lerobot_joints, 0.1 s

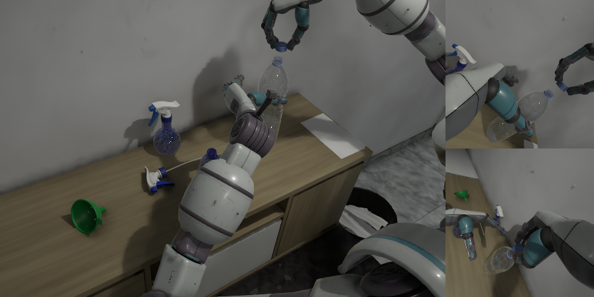R joints 129 38 -59 98 -95 88 -161, 762 -73 376, 0 0 -100, 76 64 0, 23, tips 22 36 153, 33 79 154, 9 80 154. L joints 77 38 -34 130 30 -59 113, 734 7 258, 33 -90 -27, -94 -35 0, 119, tips 21 14 152, 30 -130 154, 6 -130 155. Torso joints 305. Camera 30 639 889, 59 -44 -68, -54 -84 7
{"right_j1.pos": 129.0, "right_j2.pos": 37.5, "right_j3.pos": -59.2, "right_j4.pos": 97.6, "right_j5.pos": -95.3, "right_j6.pos": 87.8, "right_j7.pos": -160.6, "right_grip.pos": 20, "right_thumb_x.pos": 21.7, "right_thumb_y.pos": 35.7, "right_thumb_z.pos": 152.8, "right_index_x.pos": 33.2, "right_index_y.pos": 79.2, "right_index_z.pos": 154.2, "right_middle_x.pos": 9.1, "right_middle_y.pos": 79.7, "right_middle_z.pos": 153.8, "left_j1.pos": 76.8, "left_j2.pos": 37.8, "left_j3.pos": -34.1, "left_j4.pos": 129.7, "left_j5.pos": 30.1, "left_j6.pos": -59.4, "left_j7.pos": 112.7, "left_grip.pos": 100, "left_thumb_x.pos": 21.3, "left_thumb_y.pos": 13.9, "left_thumb_z.pos": 151.8, "left_index_x.pos": 29.8, "left_index_y.pos": -129.7, "left_index_z.pos": 153.6, "left_middle_x.pos": 5.7, "left_middle_y.pos": -130.5, "left_middle_z.pos": 154.8, "t1.pos": 304.8}

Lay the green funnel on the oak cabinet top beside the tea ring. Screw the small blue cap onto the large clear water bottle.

{"right_j1.pos": 128.9, "right_j2.pos": 37.6, "right_j3.pos": -59.2, "right_j4.pos": 97.6, "right_j5.pos": -95.3, "right_j6.pos": 87.8, "right_j7.pos": -160.6, "right_grip.pos": 7, "right_thumb_x.pos": 22.4, "right_thumb_y.pos": 44.9, "right_thumb_z.pos": 150.7, "right_index_x.pos": 32.2, "right_index_y.pos": 73.5, "right_index_z.pos": 152.6, "right_middle_x.pos": 8.6, "right_middle_y.pos": 75.9, "right_middle_z.pos": 152.1, "left_j1.pos": 76.5, "left_j2.pos": 33.6, "left_j3.pos": -36.1, "left_j4.pos": 127.2, "left_j5.pos": 26.1, "left_j6.pos": -59.0, "left_j7.pos": 112.5, "left_grip.pos": 100, "left_thumb_x.pos": 21.7, "left_thumb_y.pos": 13.0, "left_thumb_z.pos": 152.3, "left_index_x.pos": 29.8, "left_index_y.pos": -129.8, "left_index_z.pos": 153.7, "left_middle_x.pos": 5.7, "left_middle_y.pos": -130.6, "left_middle_z.pos": 154.8, "t1.pos": 304.8}
